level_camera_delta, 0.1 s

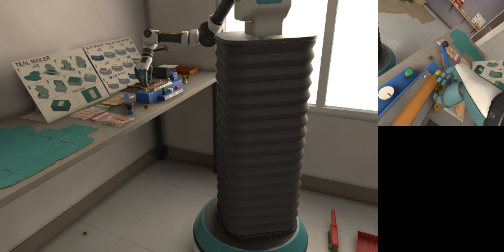R -238 412 1601, 0 100 1, -35 1 -94, 28, tips 15 25 124, 24 69 125, 6 68 125, -10 40 66, -22 39 59. Base. Camera 1277, -2 38 92, 100 5 0

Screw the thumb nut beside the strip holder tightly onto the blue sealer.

R499498498498464500494t500503500i500497500m501497500r500500500l500500499 B500500500
